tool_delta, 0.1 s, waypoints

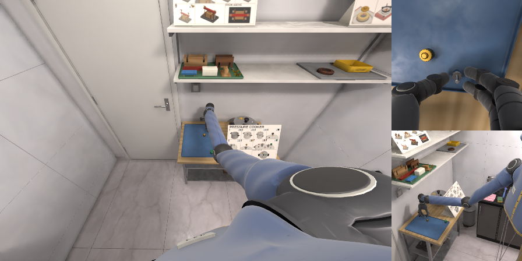R 123 911 950, 1 100 1, -3 -1 100, 26, tips 0 -25 177, 15 23 178, -15 23 178. Base. Head -26 44. Camera 951, 0 70 71, 100 0 0

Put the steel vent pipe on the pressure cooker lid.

R500497512500500500501t500499499i500500500m500500501 B500500500 E505500
